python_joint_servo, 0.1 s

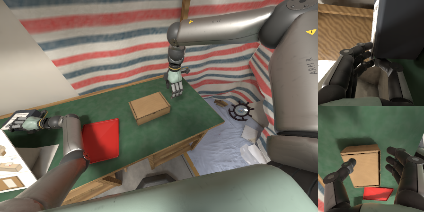R joints 119 24 -122 87 -71 27 -46, 593 -172 918, 0 0 -100, -96 -29 0, 69, tips 0 -44 145, 23 43 147, 0 42 146, -23 43 146. L joints 33 9 26 55 60 4 -2, 559 733 818, 7 100 -4, 0 -4 -100, 0, tips 0 7 144, 23 -4 146, 0 -7 147, -23 4 143. Torso joints 630. Base. Head -10 50. Camera 131 -13 1353, 63 -11 -77, -17 -99 0
right.servo_j([2.069, 0.419, -2.132, 1.522, -1.244, 0.466, -0.808])
right.gripper.move(0.069)
right.move_thumb(0.000, -0.044, 0.145)
right.move_index(0.023, 0.043, 0.147)
right.move_middle(0.000, 0.042, 0.146)
right.move_ring(-0.023, 0.043, 0.146)
left.servo_j([0.580, 0.155, 0.450, 0.963, 1.039, 0.075, -0.034])
left.gripper.move(0.000)
left.move_thumb(0.000, 0.007, 0.144)
left.move_index(0.023, -0.004, 0.146)
left.move_middle(0.000, -0.007, 0.147)
left.move_ring(-0.023, 0.004, 0.143)
torso.move(0.630)
base.move(0.000, 0.000, 0.000)
head.move(-0.173, 0.873)

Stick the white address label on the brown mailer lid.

right.gripper.move(0.070)
right.move_middle(0.000, 0.043, 0.146)
left.servo_j([0.577, 0.153, 0.447, 0.979, 1.043, 0.063, -0.047])
left.move_thumb(0.000, -0.004, 0.137)
left.move_index(0.023, 0.004, 0.142)
left.move_middle(0.000, 0.005, 0.142)
